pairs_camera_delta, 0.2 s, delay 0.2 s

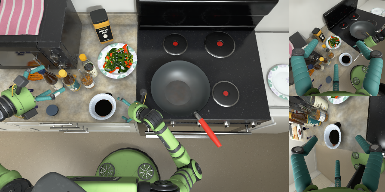R -94 48 1003, -57 -20 80, 81 -33 49, 102. L -310 -47 684, 55 -49 67, 83 39 -40, 102. Camera 1121, -1 -30 -95

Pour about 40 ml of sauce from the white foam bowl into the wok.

R: position x=-31 y=+11 z=+3 rotation rx=+0.9 ry=-0.8 rz=-3.4 | L: position x=+0 y=+0 z=+0
